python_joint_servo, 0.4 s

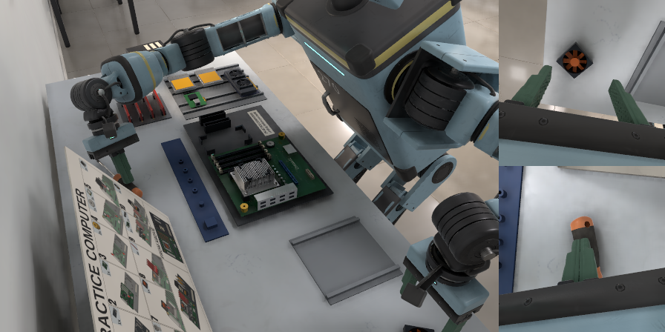R joints 106 10 -67 45 -88 86 -79, 647 -59 48, -11 44 -89, 94 33 4, 0. L joints 137 114 -99 128 89 -99 15, 267 521 99, 0 0 -100, 1 -100 0, 79. Torso joints 362. Base. Camera 659 735 732, -29 -69 -66, -92 40 -2
right.servo_j([1.850, 0.179, -1.170, 0.778, -1.537, 1.504, -1.381])
right.gripper.move(0.000)
left.servo_j([2.384, 1.988, -1.722, 2.233, 1.552, -1.727, 0.262])
left.gripper.move(0.079)
torso.move(0.362)
base.move(0.000, 0.000, 0.000)

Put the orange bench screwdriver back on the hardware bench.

right.servo_j([1.848, 0.193, -1.172, 0.807, -1.534, 1.516, -1.364])
right.gripper.move(0.005)
left.servo_j([2.386, 1.992, -1.717, 2.237, 1.555, -1.732, 0.262])
torso.move(0.361)
base.move(0.000, 0.000, 0.001)
